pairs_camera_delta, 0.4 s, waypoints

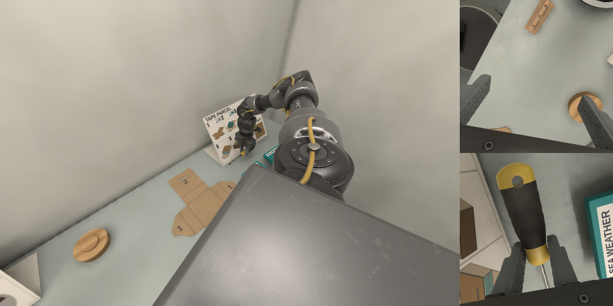R 81 -4 927, -1 69 72, 68 53 -51, 27. L -431 354 281, 0 69 72, -90 -31 30, 104. Base. Head -58 46. Camera 751, 0 -69 -72

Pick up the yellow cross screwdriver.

R: position x=-12 y=-8 z=-38 rotation rx=+0.6 ry=-5.6 rz=-3.2 grip=-27 | L: position x=-4 y=-25 z=+14 rotation rx=+0.4 ry=+5.5 rz=+5.7 grip=-11 | base forward=+0 left=+0 turn_left=+0.0
